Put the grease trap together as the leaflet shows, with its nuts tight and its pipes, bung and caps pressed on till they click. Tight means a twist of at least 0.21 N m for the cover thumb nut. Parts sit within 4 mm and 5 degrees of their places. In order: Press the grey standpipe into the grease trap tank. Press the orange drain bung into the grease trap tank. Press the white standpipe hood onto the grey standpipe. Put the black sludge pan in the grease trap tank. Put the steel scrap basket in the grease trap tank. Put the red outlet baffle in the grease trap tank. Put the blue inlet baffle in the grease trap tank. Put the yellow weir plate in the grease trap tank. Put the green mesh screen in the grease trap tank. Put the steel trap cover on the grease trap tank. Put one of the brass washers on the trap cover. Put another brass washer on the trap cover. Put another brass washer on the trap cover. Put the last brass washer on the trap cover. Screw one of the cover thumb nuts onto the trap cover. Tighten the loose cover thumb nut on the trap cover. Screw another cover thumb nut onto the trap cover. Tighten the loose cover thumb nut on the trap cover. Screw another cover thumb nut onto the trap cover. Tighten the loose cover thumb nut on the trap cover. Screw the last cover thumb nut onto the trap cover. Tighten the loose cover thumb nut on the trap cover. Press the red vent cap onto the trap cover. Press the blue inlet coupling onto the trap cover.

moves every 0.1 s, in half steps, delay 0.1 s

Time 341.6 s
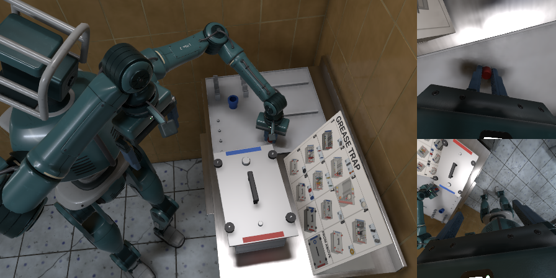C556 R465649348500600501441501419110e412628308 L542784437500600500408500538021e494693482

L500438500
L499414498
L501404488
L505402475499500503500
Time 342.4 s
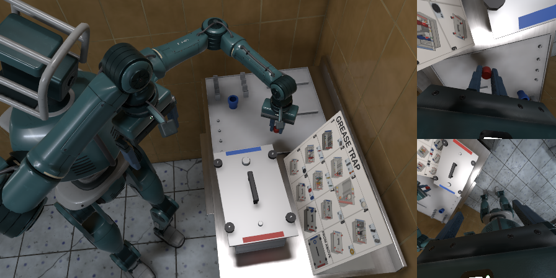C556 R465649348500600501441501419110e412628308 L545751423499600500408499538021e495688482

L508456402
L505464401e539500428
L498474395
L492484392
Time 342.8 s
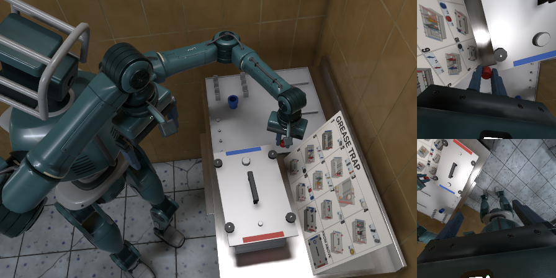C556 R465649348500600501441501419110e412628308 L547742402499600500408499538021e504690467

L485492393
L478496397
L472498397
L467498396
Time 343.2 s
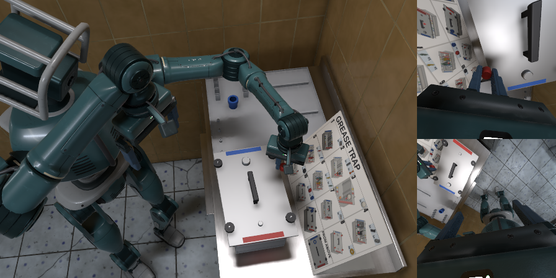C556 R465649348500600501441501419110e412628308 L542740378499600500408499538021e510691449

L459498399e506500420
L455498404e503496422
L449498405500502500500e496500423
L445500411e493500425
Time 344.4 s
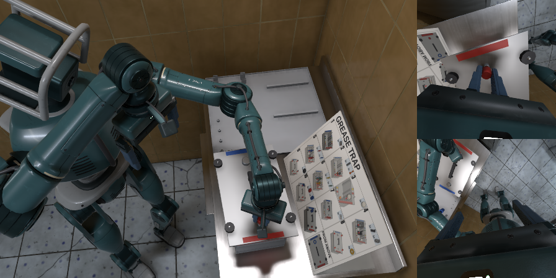C556 R465649348500600501441501419110e412628308 L522744341499600500408499539021e509694415

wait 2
L500510500
L499518498499500498500
L499522498
L500522500
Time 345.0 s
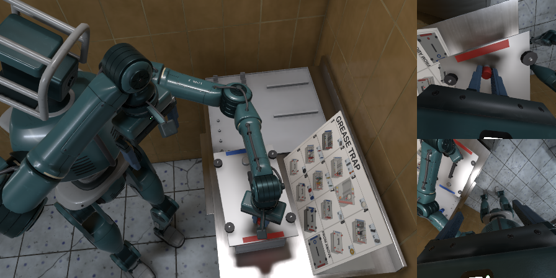C556 R465649348500600501441501419110e412628308 L522746341500600500408500539021e509695415

L498520501
L501518502
L501512502
L501512502
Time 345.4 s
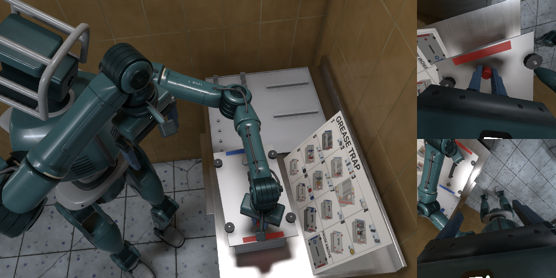C556 R465649348500600501441501419110e412628308 L522750340500600499408501539021e509697415

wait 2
L501506502
L500502500500500500514
L500502500500500500512
hold
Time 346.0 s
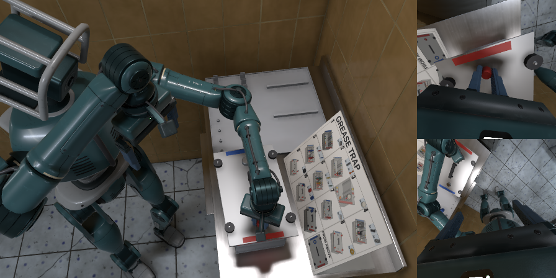C556 R465649348500600501441501419110e412628308 L522750340500600499408501539022e509697415

hold
L500496500
L500484500
L498468505
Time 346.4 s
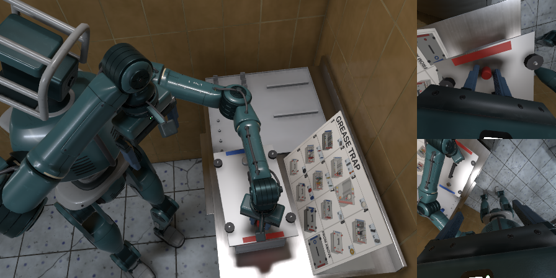C556 R465649348500600501441501419110e412628308 L522750340500600499408501539033e509697415

L491454530500498500500
L483446554
L478456579500496500500
L474472599500494500525e508488599
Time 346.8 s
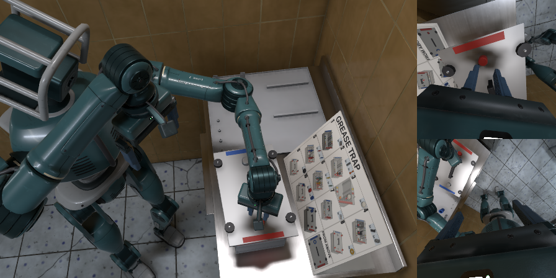C556 R465649348500600501441501419110e412628308 L520741346501600499408501538033e510694422

L472486607501494502500e501490607
L474494606501494502500
L477500609501494502500
L477506609501494502500
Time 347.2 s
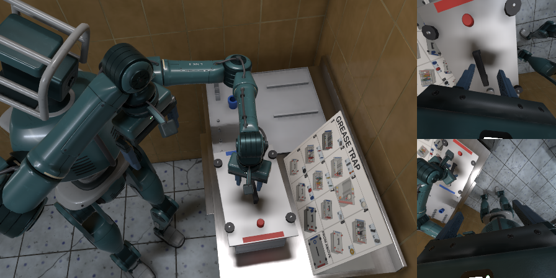C556 R465649348500600501441501419110e412628308 L515736369501600499406502534055e511692445

L480510609503494501500
L482516608503494501500
L483524606501494502500
L484532605501494502500
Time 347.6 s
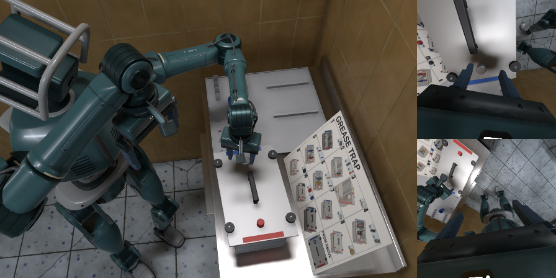C556 R465649348500600501441501419110e412628308 L511738392501600499404501530058e503690468

L487536606501494502500
L490536602500494500500
L491536601500494500500
L493536600501494502500
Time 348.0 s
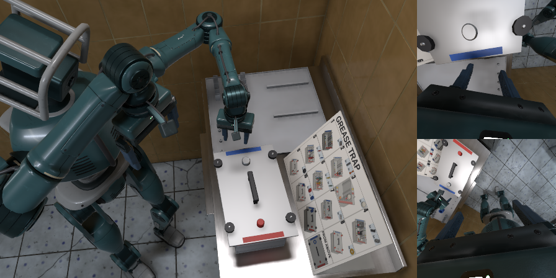C556 R465649348500600501441501419110e412628308 L508745413501600499403501526058e488684489

L495536604501494502500
L497534603502494499500
L498536605502494499500e432464533
L499536604500494500500
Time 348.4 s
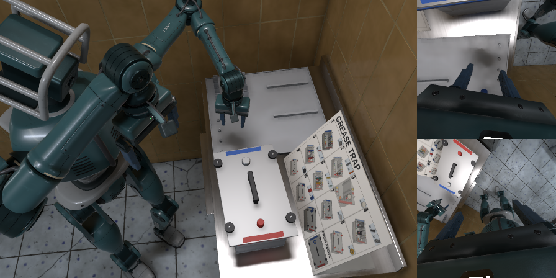C556 R465649348500600501441501419110e412628308 L507754438500600500402500521058e472674501

L502534600500494500500
L503536602500494500500
L504532590500496500500
L504526577502496499500
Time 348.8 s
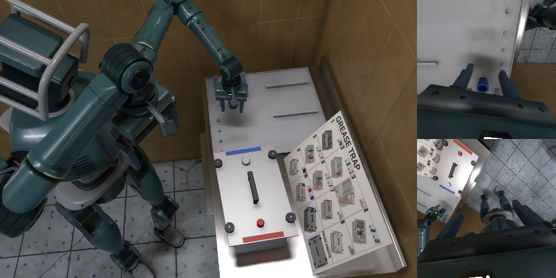C556 R465649348500600501441501419110e412628308 L507762461500600499401500517058e460667505

L502516553
L502510530500498500500
L501506515
L499502507
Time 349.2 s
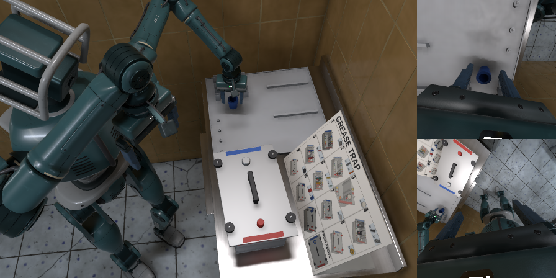C556 R465649348500600501441501419110e412628308 L508766473500600500401500515058e457665506

L499500503
hold
hold
L502508512
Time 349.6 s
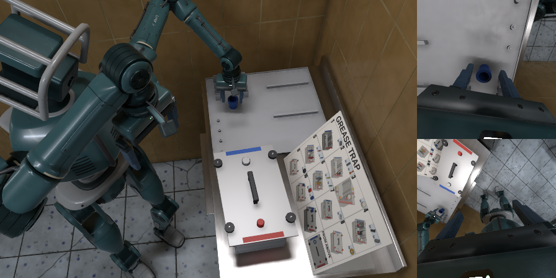C556 R465649348500600501441501419110e412628308 L508767474500600500401500514058e457665506

L505520527
L504534538
L504542543
L504538529
